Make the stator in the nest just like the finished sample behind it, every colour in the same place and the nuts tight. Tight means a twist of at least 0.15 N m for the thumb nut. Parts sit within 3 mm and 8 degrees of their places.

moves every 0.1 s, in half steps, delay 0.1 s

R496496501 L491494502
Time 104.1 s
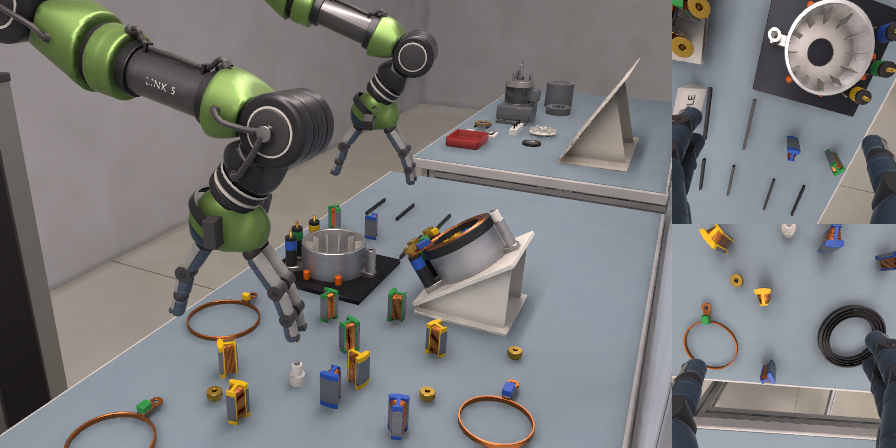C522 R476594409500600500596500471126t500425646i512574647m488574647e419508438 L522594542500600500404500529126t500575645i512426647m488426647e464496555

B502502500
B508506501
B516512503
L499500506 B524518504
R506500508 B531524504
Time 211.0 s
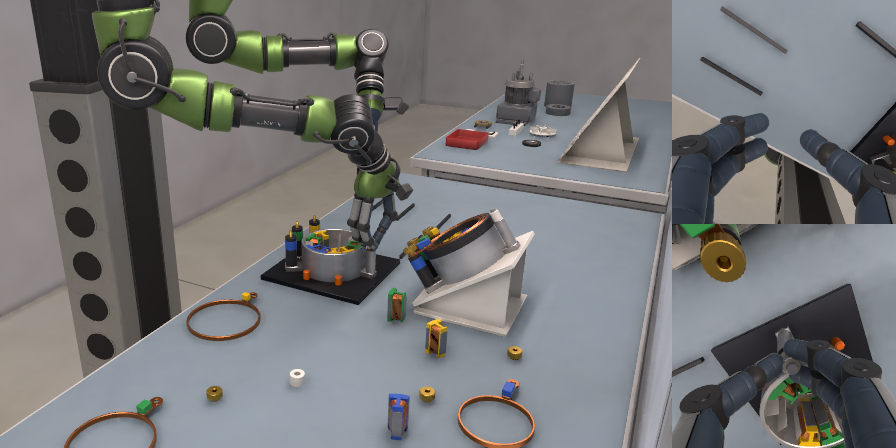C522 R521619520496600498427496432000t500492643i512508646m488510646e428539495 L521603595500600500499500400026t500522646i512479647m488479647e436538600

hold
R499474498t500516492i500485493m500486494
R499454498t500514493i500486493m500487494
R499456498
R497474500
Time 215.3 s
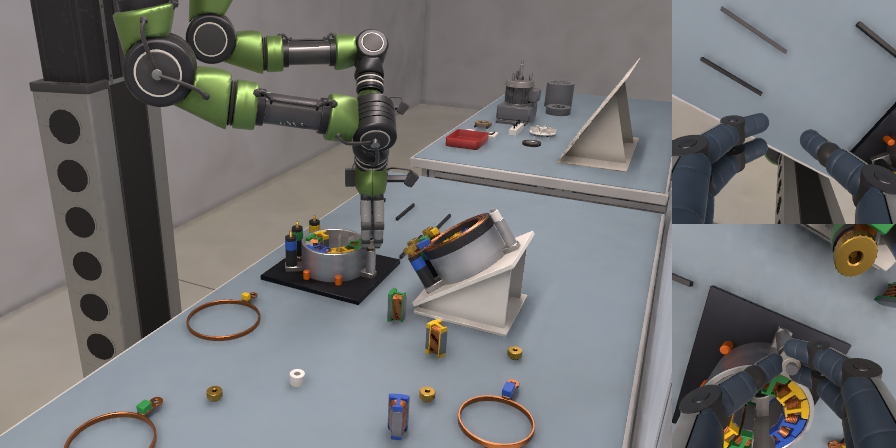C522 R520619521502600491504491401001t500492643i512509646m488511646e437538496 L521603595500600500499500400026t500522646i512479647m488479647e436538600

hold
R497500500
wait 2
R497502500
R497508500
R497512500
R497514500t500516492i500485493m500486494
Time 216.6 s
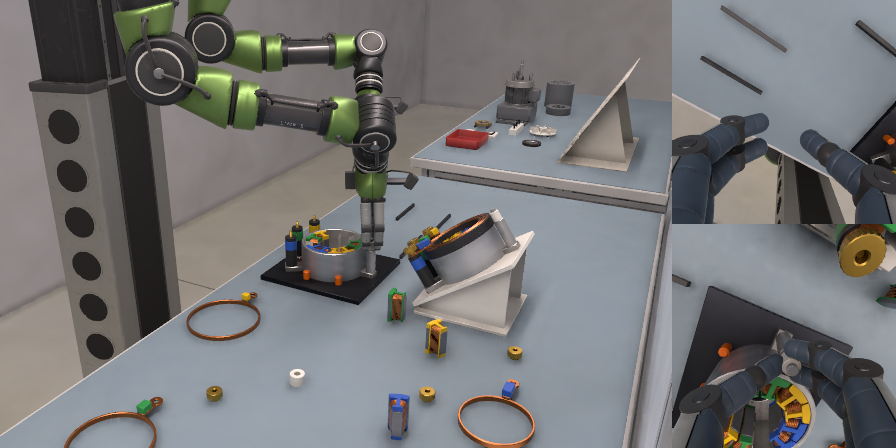C522 R520621521502599490504490401000t500492643i512509645m488511645e439538496 L521603595500600500499500400026t500522646i512479647m488479647e436538600

hold
hold
hold
hold
R496496498
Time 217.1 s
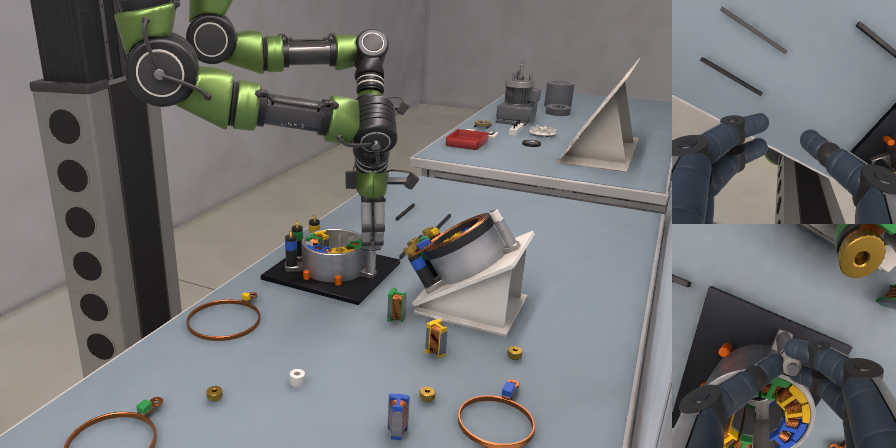C522 R520620521502599490504490401000t500493643i512509646m488511646e438538496 L521603595500600500499500400026t500522646i512479647m488479647e436538600

R496494498
R497494500
R497494500t500516492i500484493m500485493
Rt500514494i500486494m500486495
hold
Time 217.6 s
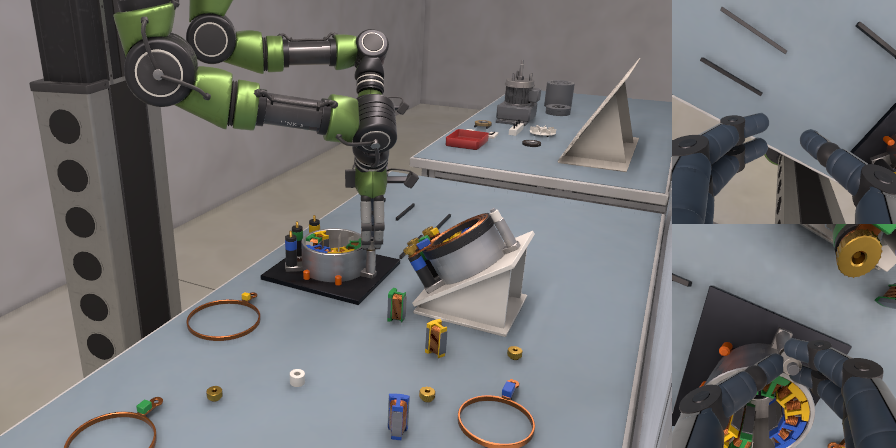C522 R520620521502599490504490401000t500492643i512509646m488511646e438538496 L521603595500600500499500400026t500522646i512479647m488479647e436538600

hold
hold
R499478498
R499458498
R499442498
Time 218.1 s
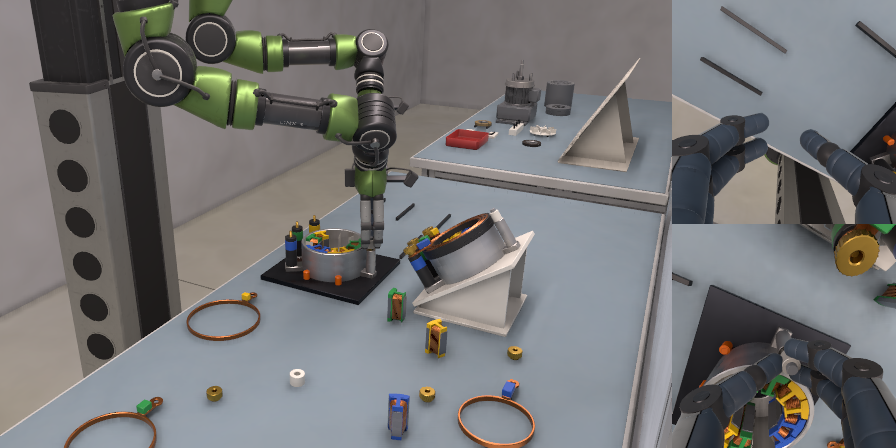C522 R520619521502599490504490401001t500492644i512509646m488511647e437538496 L521603595500600500499500400026t500522646i512479647m488479647e436538600

R497440500
R498454501
hold
hold
hold
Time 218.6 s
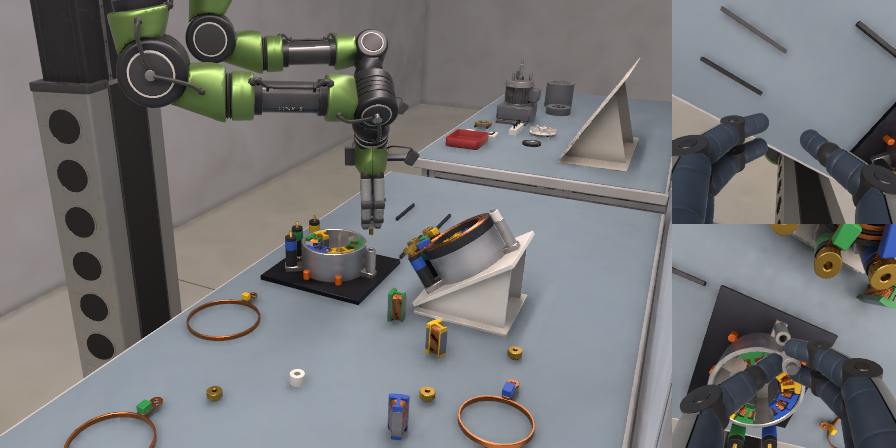C522 R520609521502599490504490401001t500492644i512509646m488511647e435538496 L521603595500600500499500400026t500522646i512479647m488479647e436538600

hold
hold
R497504500
R497508500
R499512498501500502500
R499514498
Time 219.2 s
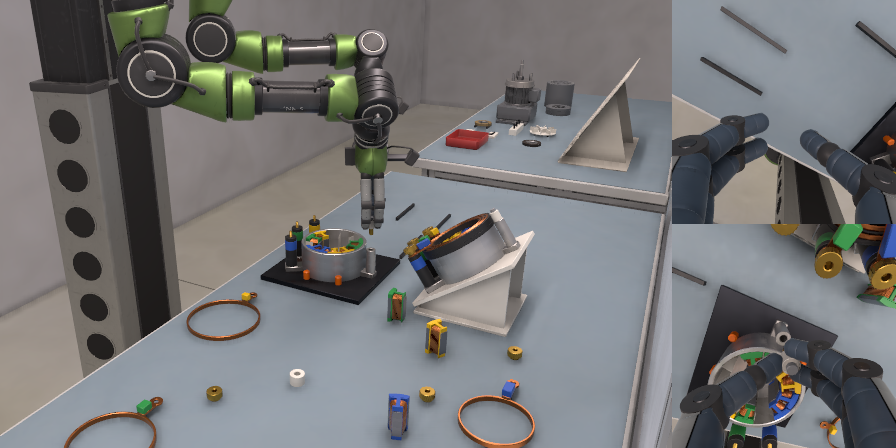C522 R520610521502599490504490401001t500492644i512509646m488511647e435538496 L521603595500600500499500400026t500522646i512479647m488479647e436538600

R500514500
R500514500498500501500
R500514500
R497514500
R497514500
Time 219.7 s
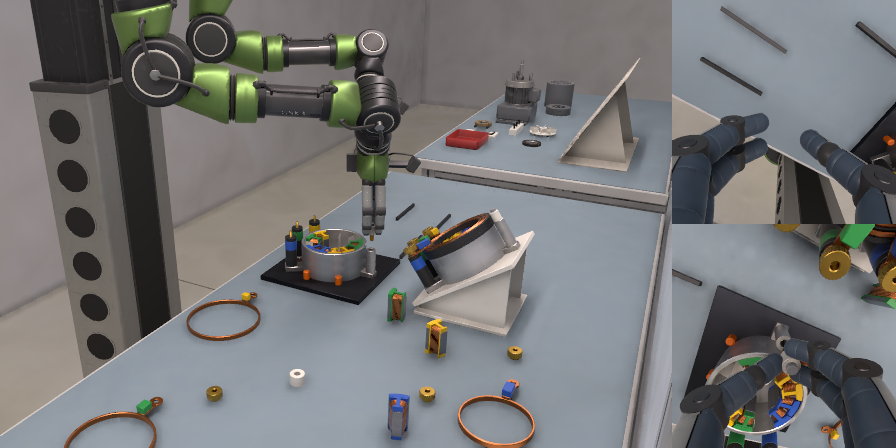C522 R520613521501599490504490401001t500492644i512509646m488511647e437538496 L521603595500600500499500400026t500522646i512479647m488479647e436538600

R497514500
R497514500
R497514500
R497514500
R498514501
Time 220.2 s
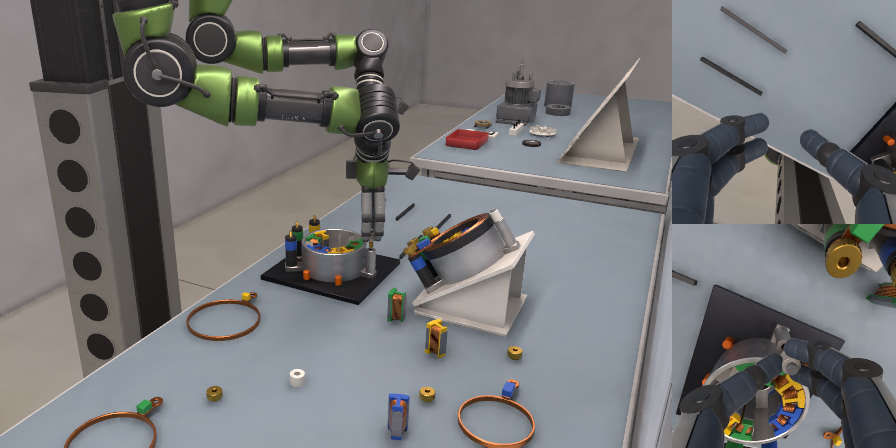C522 R520616521501599490505489401001t500492644i512509646m488511647e437538496 L521603595500600500499500400026t500522646i512479647m488479647e436538600

R497514500
R497514500
R499514498
R499512498
hold
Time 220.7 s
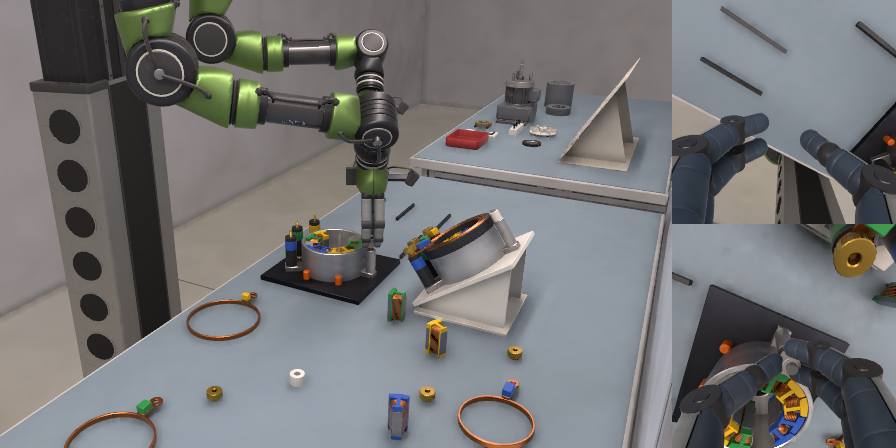C522 R520619521501599490505490401001t500492644i512509646m488511647e438538496 L521603595500600500499500400026t500522646i512479647m488479647e436538600

R500504500
hold
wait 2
R497500500
R497504500
R497510500
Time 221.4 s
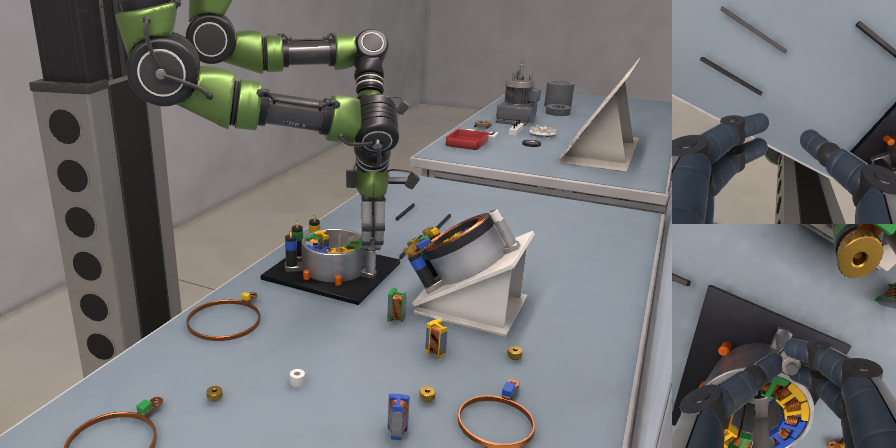C522 R520620521501599490505490401001t500492644i512509646m488511647e439538496 L521603595500600500499500400026t500522646i512479647m488479647e436538600

R497516500
R497520500t500517491i500484493m500484493
R497520500t500519490i500482492m500483492
R497522500t500521488i500480491m500481491
hold
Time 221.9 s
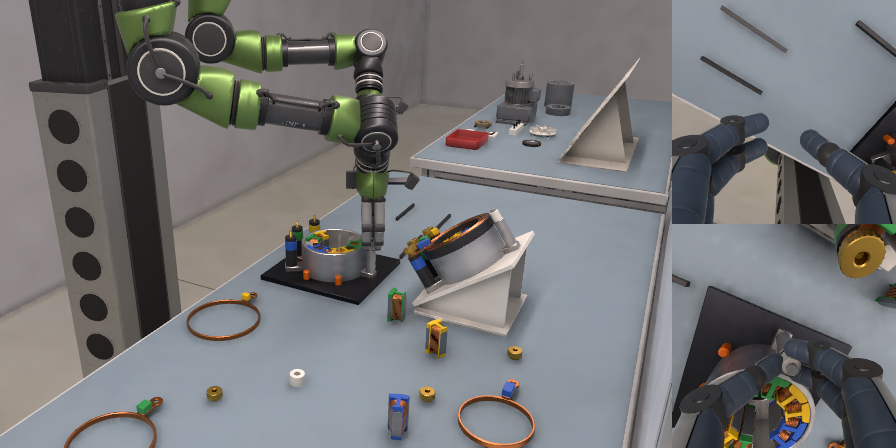C522 R520620521501599489504489401000t500492643i512509646m488511646e439538497 L521603595500600500499500400026t500522646i512479647m488479647e436538600

hold
hold
R496510498
R496500498i500481491
R496498498t500514493i500487494m500487494
Rt500501499i500498498m500497498
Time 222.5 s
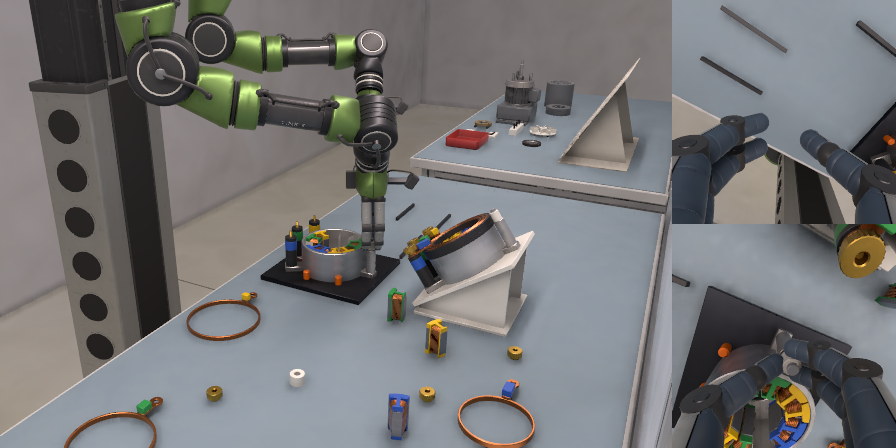C522 R520620521501599489504489401000t500492643i512509646m488511646e439538496 L521603595500600500499500400026t500522646i512479647m488479647e436538600

R497498500501500502500t500492502i500506500m500504500
Rt500491503i500507501m500505501
Rt500491502i500508501m500506501
Rt500496501i500507501m500505501
R499496498
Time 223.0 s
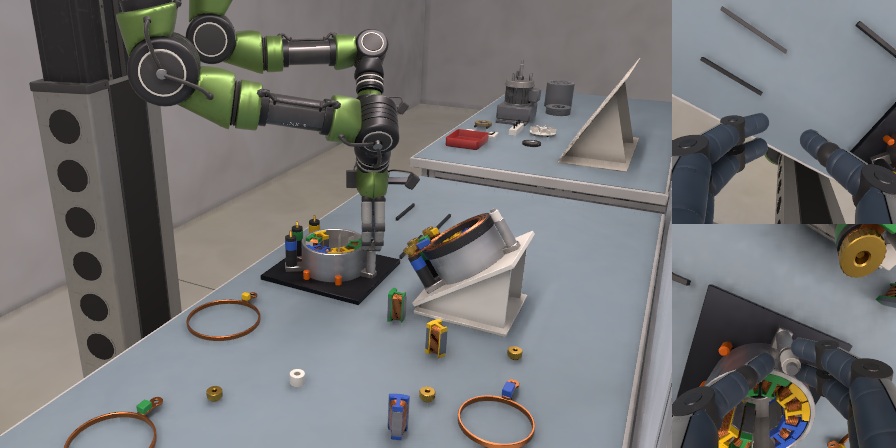C522 R520620521500599490505490401016t500483646i512516646m488516646e439538496 L521603595500600500499500400026t500522646i512479647m488479647e436538600

R499494498t500505500i500496500m500496500
hold
R497496500t500505500m500495500
Rt500506500i500495500m500495500
Rt500505500i500495500m500495500
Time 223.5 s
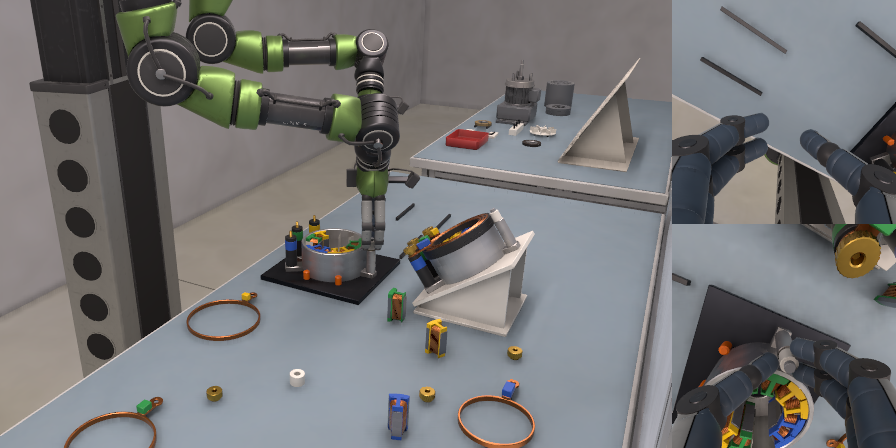C522 R520620521500599490504490401009t500487646i512513647m488513647e439538496 L521603595500600500499500400026t500522646i512479647m488479647e436538600

Rt500501500i500495500m500499500
Rt500509496i500493497m500492497
Rt500519490i500486493m500485493
Rt500520489i500485493m500484493
Rt500517491i500487494m500487494
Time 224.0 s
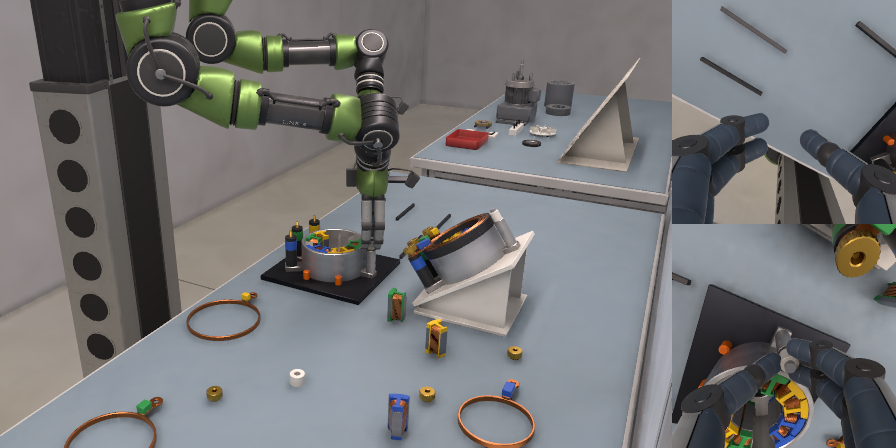C522 R520620521500599490505490401002t500491645i512511646m488510646e439538496 L521603595500600500499500400026t500522646i512479647m488479647e436538600

Rt500517491i500486494m500486494
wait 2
R497500500
R497506500
R497510500
R500514500
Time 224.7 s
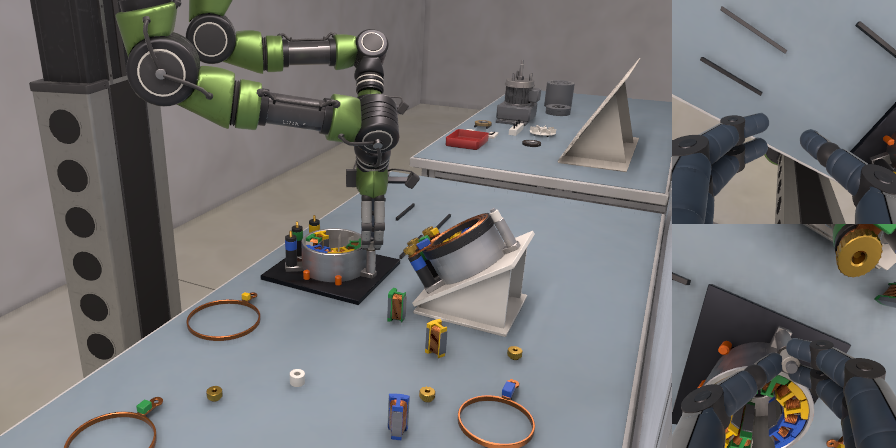C522 R520620521500599490505490401002t500491644i512511646m488510646e439538496 L521603595500600500499500400026t500522646i512479647m488479647e436538600

R499516498t500520489i500483492m500483492
R499520498t500522487i500481491m500481491
R499522498t500523487i500481491m500480491
R499522498
R499500498
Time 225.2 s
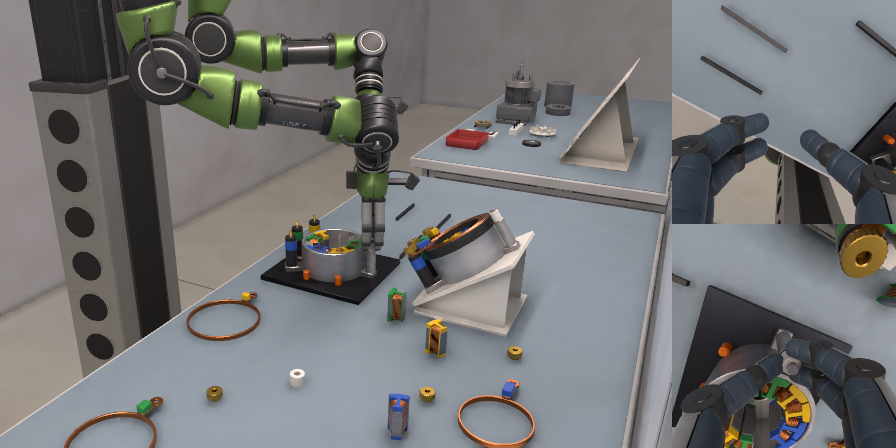C522 R520621521501599489504489401000t500492644i512510646m488510646e440538497 L521603595500600500499500400026t500522646i512479647m488479647e436538600

hold
hold
hold
hold
hold
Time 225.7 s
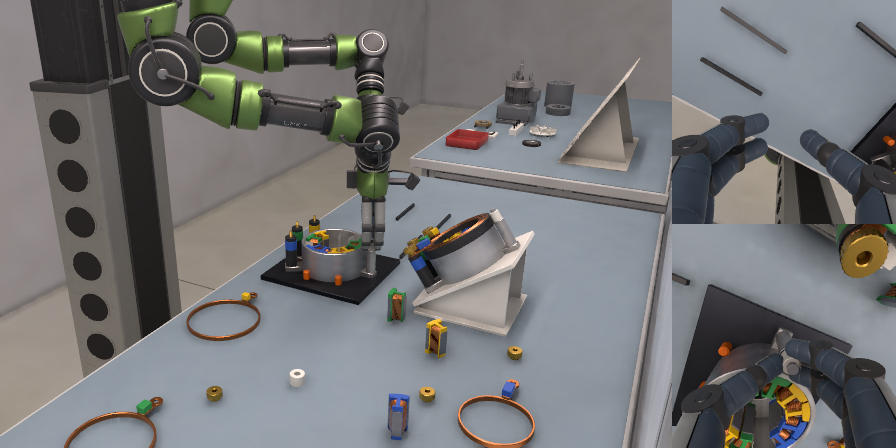C522 R520620521500599489505489401000t500492644i512510646m488510646e439538497 L521603595500600500499500400026t500522646i512479647m488479647e436538600

R499498498
R499494498
hold
hold
hold
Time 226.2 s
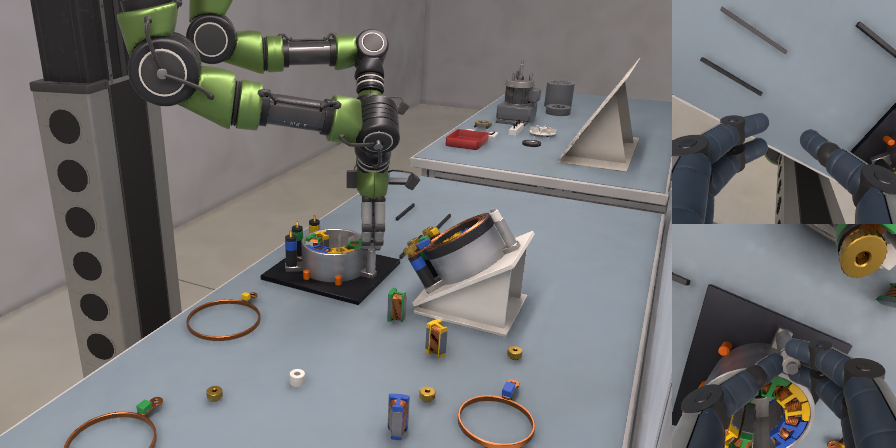C522 R520620521500599490505490401001t500492644i512510646m488510646e439538496 L521603595500600500499500400026t500522646i512479647m488479647e436538600

hold
hold
R499492498
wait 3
R498492501
hold
hold
Rt500520489i500484492m500483492
Rt500508495i500494496m500493496
Rt500493500i500505499m500505499
Rt500488501i500509500m500509500
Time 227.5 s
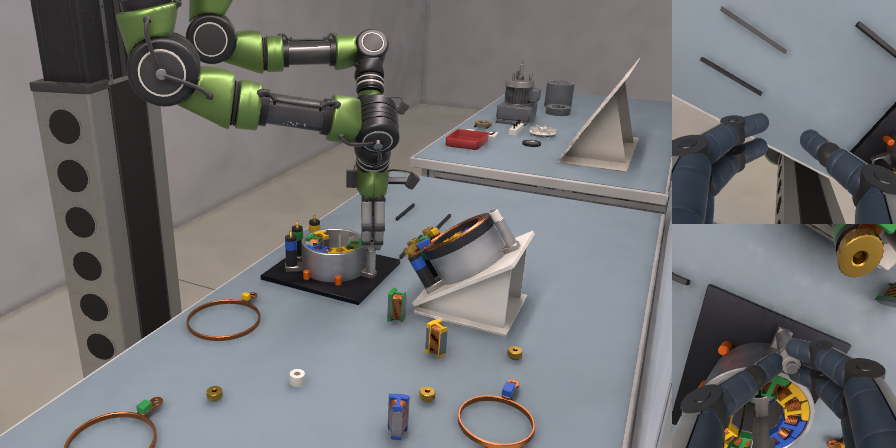C522 R520620521500599490504490401002t500491644i512511646m488511646e439538496 L521603595500600500499500400026t500522646i512479647m488479647e436538600

Rt500488502i500509501m500509501
Ri500507501m500508501
Rt500498501i500502501m500503501
Rm500501500
R499498498i500499500m500499500
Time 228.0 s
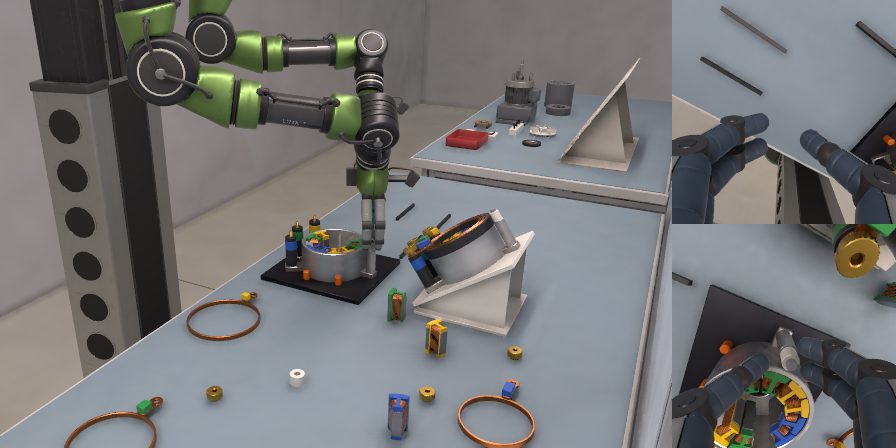C522 R520619521501599490504490401024t500479646i512520647m488521647e439538496 L521603595500600500499500400026t500522646i512479647m488479647e436538600

R499494498
R497486500
R496476498m500499500
R490466487500494500500t500494500i500506500m500505500
R483456470500486497500
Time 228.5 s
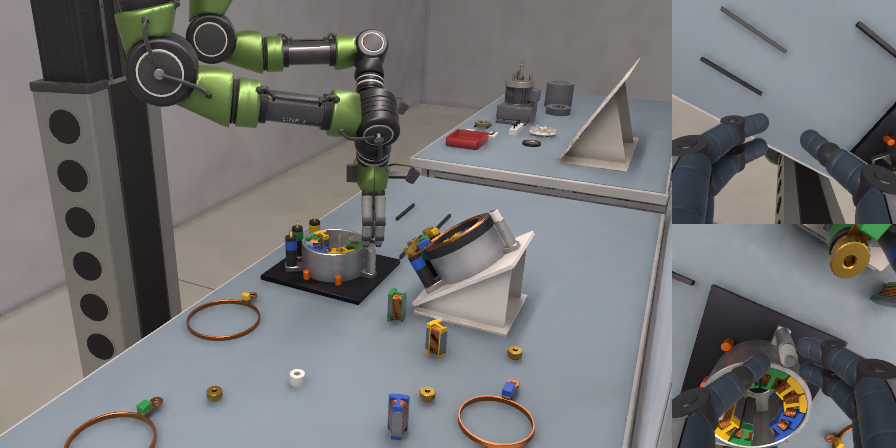C522 R520617521501599490505490401022t500480646i512519647m488520647e438538496 L521603595500600500499500400026t500522646i512479647m488479647e436538600

R469454442499476496500
R455460408498466494500
R445474380497458492500
R439492359494454492500
R437506351493454491500
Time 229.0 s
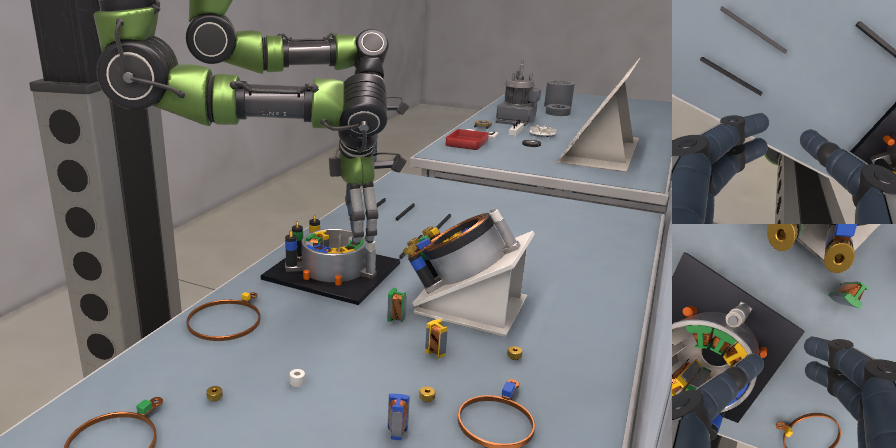C522 R513609505507599490525488404034t500474646i512525647m488525647e429539494 L521603595500600500499500400026t500522646i512479647m488479647e436538600

R435514347491454492500
R435518347492454493500
R435518347492456493500
R432518347491456495500
R432516347491456495500
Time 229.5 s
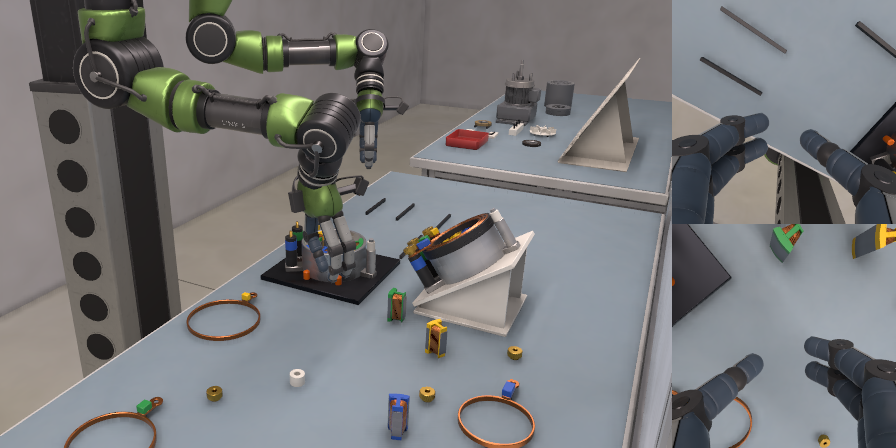C522 R501612474517598489553482417034t500474646i512525647m488525647e422539495 L521603595500600500499500400026t500522646i512479647m488479647e436538600

R430514348491456495500
R429512347491458495500
R427510348491458495500
R426508347489456496500
R425506348489456496500
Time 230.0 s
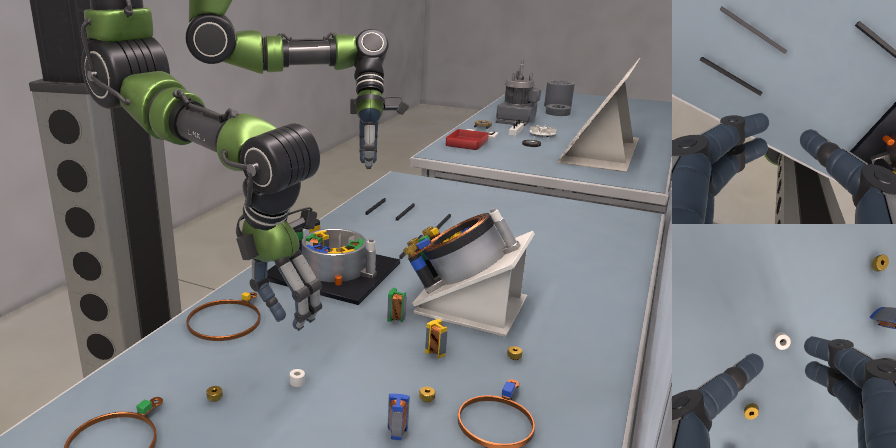C522 R487615442525596491574475438034t500474646i512525647m488525647e424539495 L521603595500600500499500400026t500522646i512479647m488479647e436538600

R423504346489454496500
R422502347490454497500
R420500349490452497500
R419498350490452497500
R417494351488452497500
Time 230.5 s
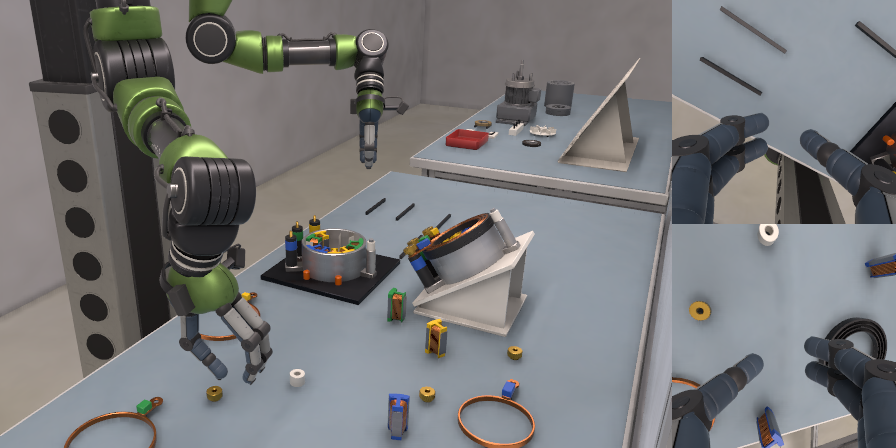C522 R473616411532595495589469466034t500474646i512525647m488525647e431538484 L521603595500600500499500400026t500522646i512479647m488479647e436538600

R419496363488454497500
R428500384489460499500
R446504413492470499500
R464506445493480501500
R480506472
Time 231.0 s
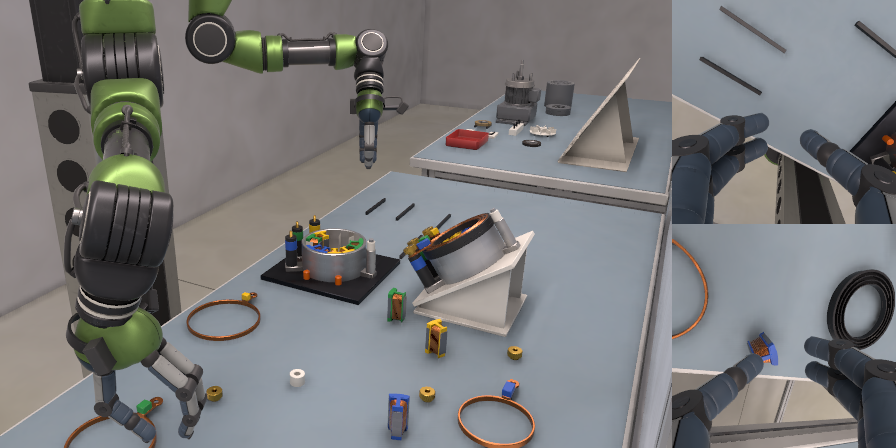C522 R459616387535594499593465494034t500474646i512525647m488525647e433535468 L521603595500600500499500400026t500522646i512479647m488479647e436538600

hold
hold
hold
R498498501500500500500
hold
R498502501
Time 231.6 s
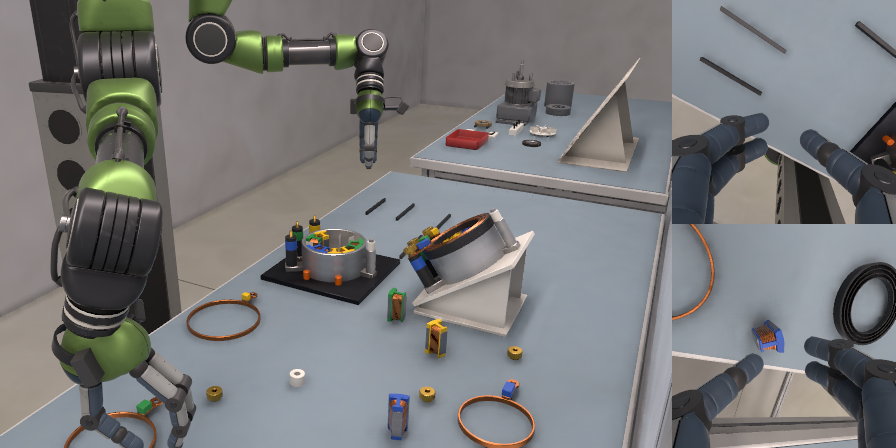C522 R457617385535594499594465497034t500474646i512525647m488525647e433534465 L521603595500600500499500400026t500522646i512479647m488479647e436538600

R498516501
R497532502501498502500
R497538502
R498538501
R500536503
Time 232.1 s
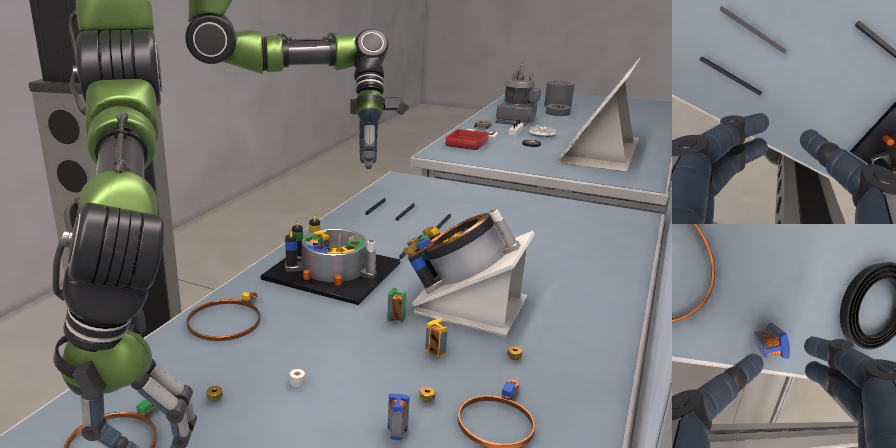C522 R457621385534594500594466498034t500474646i512525647m488525647e433533463 L521603595500600500499500400026t500522646i512479647m488479647e436538600

R498536504
R498530501
R498522501
R498512501
hold
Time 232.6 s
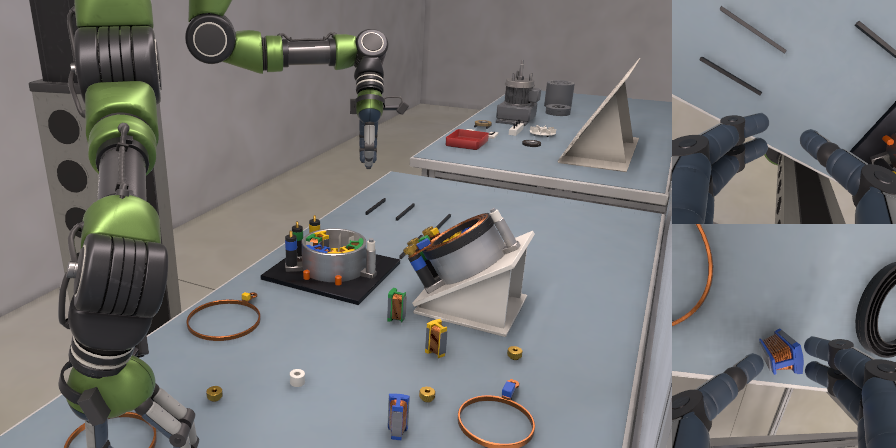C522 R457628385534594500594466498034t500474646i512525647m488525647e434532460 L521603595500600500499500400026t500522646i512479647m488479647e436538600

hold
Rt500505500i500495500m500495500
Rt500506500m500494500
Rt500506500i500494500m500494500
Rt500506500i500494500m500497500
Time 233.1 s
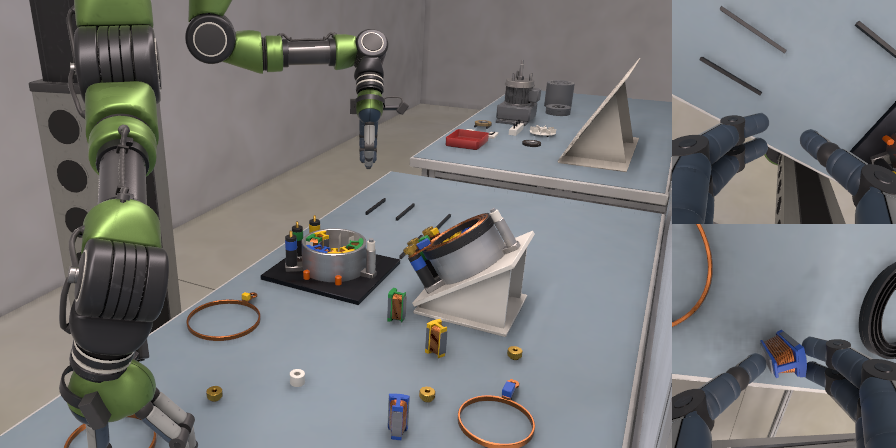C522 R457629385534594500594466498027t500477646i512522647m488522647e435532459 L521603595500600500499500400026t500522646i512479647m488479647e436538600

Rt500508497i500494498m500494498
Rt500516493i500488495m500487495
Rt500522490i500483493m500482493
hold
hold
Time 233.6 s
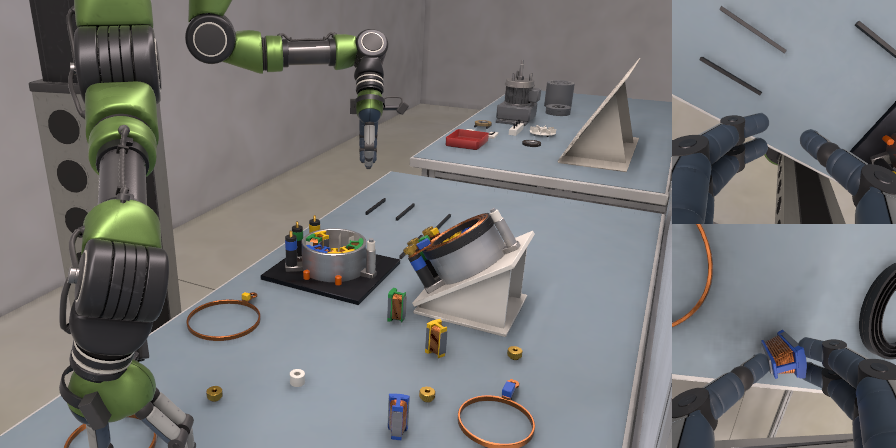C522 R457629385534594500594466498022t500480645i512520646m488519646e435532459 L521603595500600500499500400026t500522646i512479647m488479647e436538600

hold
hold
R500496503
hold
hold
R498496504
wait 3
R500494503
R500488503
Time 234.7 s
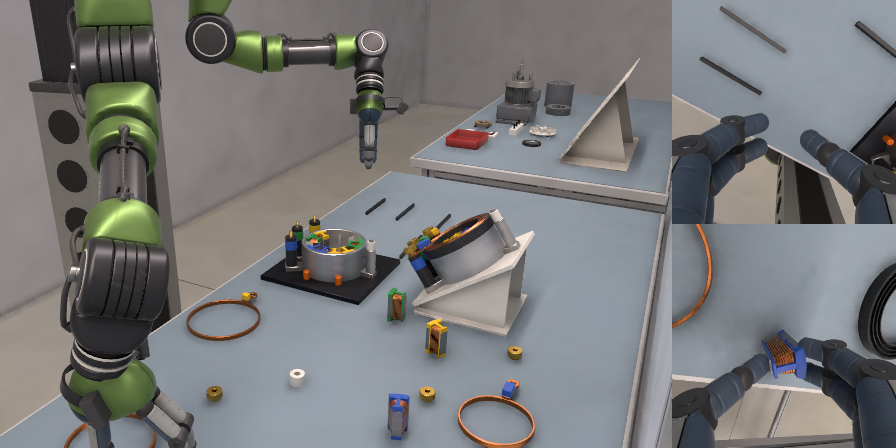C522 R457629385534594500594466498022t500480645i512520646m488519646e434532460 L521603595500600500499500400026t500522646i512479647m488479647e436538600

R500474503
R502462506
R509454524500496500500
R522456547501492502500
R536466581502484503500
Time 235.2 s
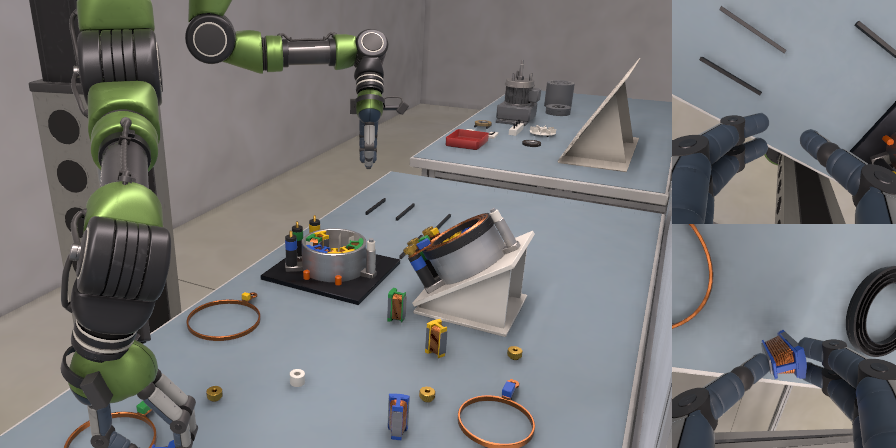C522 R458623387534594500594466499022t500480645i512520646m488519646e434533463 L521603595500600500499500400026t500522646i512479647m488479647e436538600

R550474611502478503500
R559482635502474503500
R563484647502472503500
R563484652502472503500
R561484653502470503500
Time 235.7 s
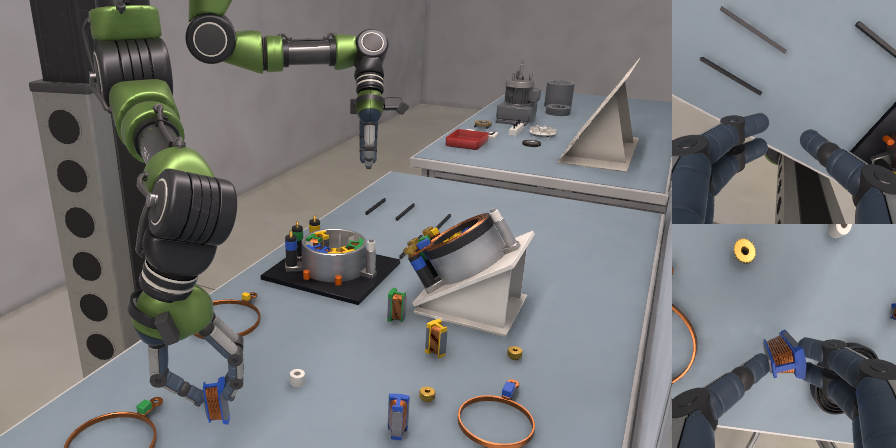C522 R469618411530595507594469514021t500481645i512520646m488519646e431538482 L521603595500600500499500400026t500522646i512479647m488479647e436538600

R559482655502470503500
R558482653504468502500
R557480654504468502500
R555480656504466499500
R552478655504466499500
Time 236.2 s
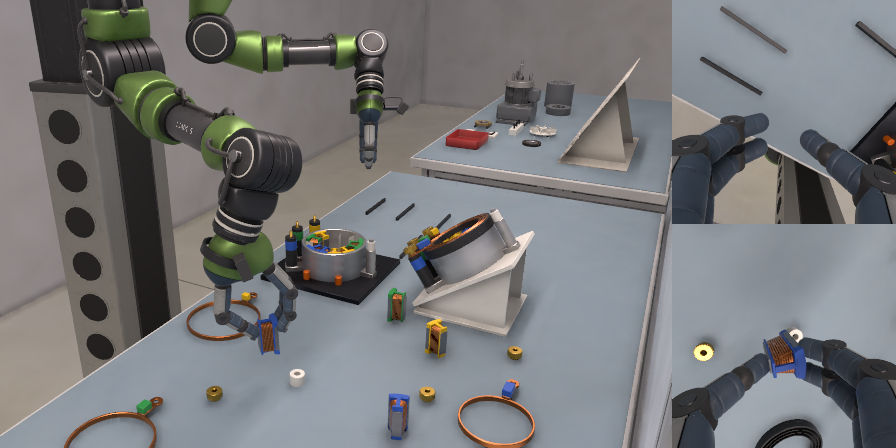C522 R482615443525596514590472533021t500481645i512520646m488519646e422539497 L521603595500600500499500400026t500522646i512479647m488479647e436538600

R551476657504464499500
R548476656503464498500
R548474656503464498500
R546474657505464496500
R546474657503464495500
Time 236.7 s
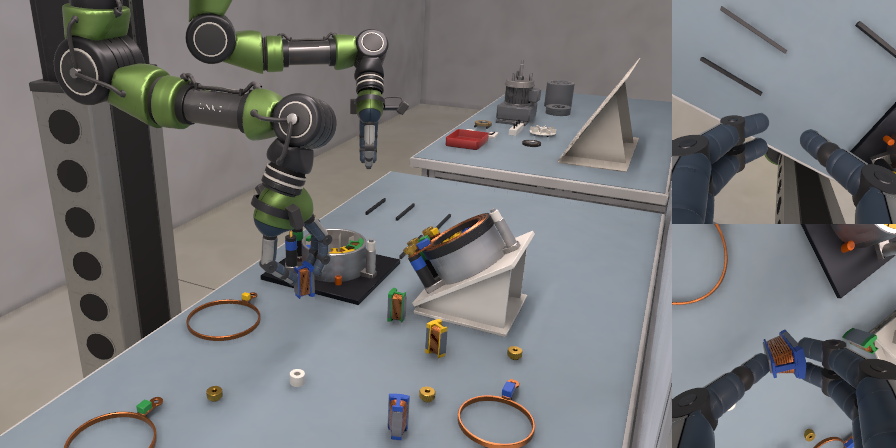C522 R492610475521596520579471554021t500481645i512520646m488519646e413538498 L521603595500600500499500400026t500522646i512479647m488479647e436538600

R545476659503462495500
R543478660503462495500
R539480661503464495500
R537486662502466493500
R534492662502466493500
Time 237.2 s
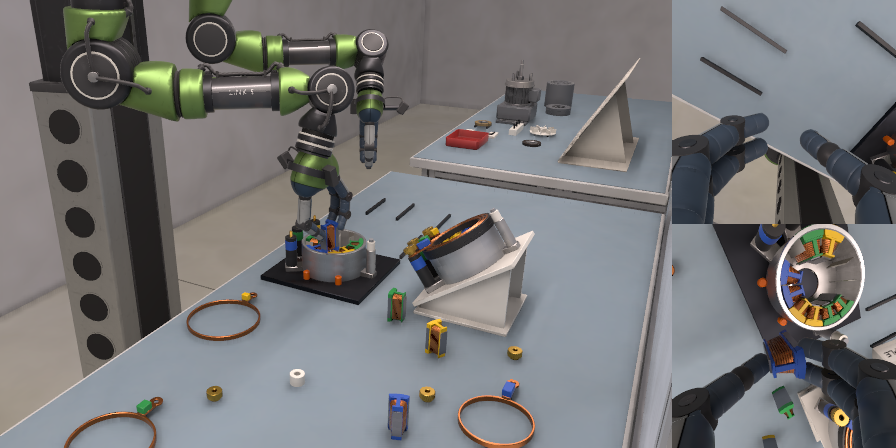C522 R501606507518595526561469573021t500481645i512520646m488519646e416539493 L521603595500600500499500400026t500522646i512479647m488479647e436538600

R531500654502468493500
R525512634502474493500
R518522606502480496500
R509522569502488496500
R504518537
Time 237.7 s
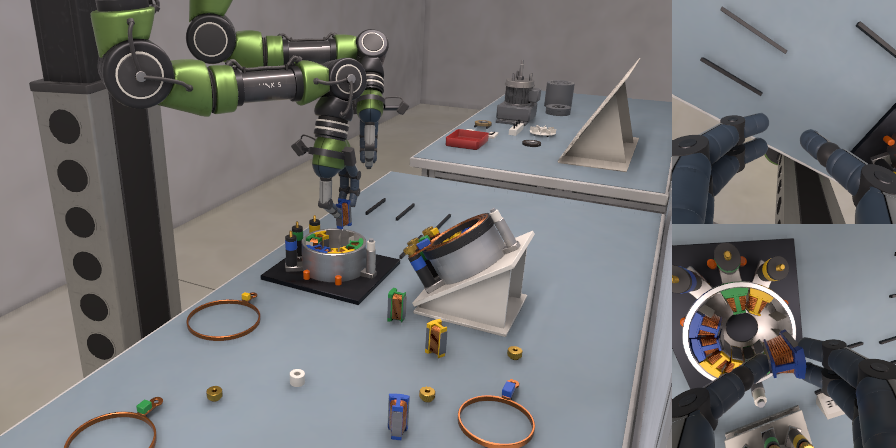C522 R507608535516594529545467583021t500481645i512520646m488519646e427539495 L521603595500600500499500400026t500522646i512479647m488479647e436538600

R500510516502496499500
hold
hold
R499500498
hold
hold
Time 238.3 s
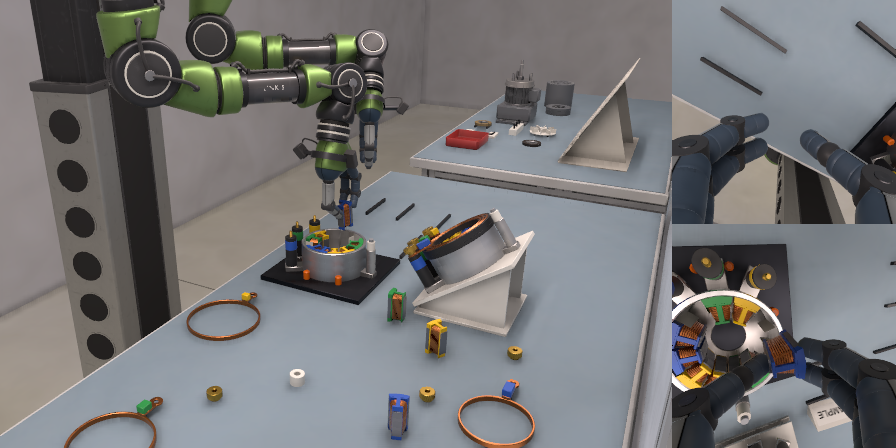C522 R507610538516594530543466584021t500481645i512520646m488519646e430539497 L521603595500600500499500400026t500522646i512479647m488479647e436538600

hold
hold
R498500497
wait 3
R497498500498502501500
R500498500492502506500
R504500499486502511500
